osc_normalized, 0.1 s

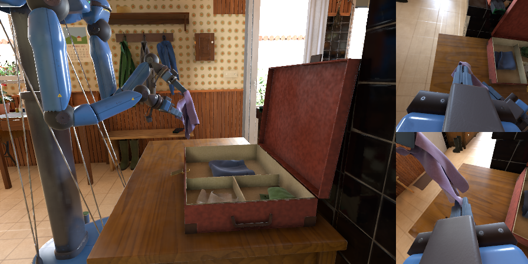R 467 75 208, 69 51 -51, 59 -81 -1, 6. L 494 175 320, 71 -7 -70, -10 -100 0, 2. Base. Camera 505 -1019 388, 5 97 -24, 100 -6 -2

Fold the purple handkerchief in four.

[-0.012, -0.004, 0.013, 0.009, 0.036, -0.066, 0.99, -0.015, 0.017, -0.035, -0.019, 0.002, 0.004, 0.87, 0.000, 0.000, 0.000]
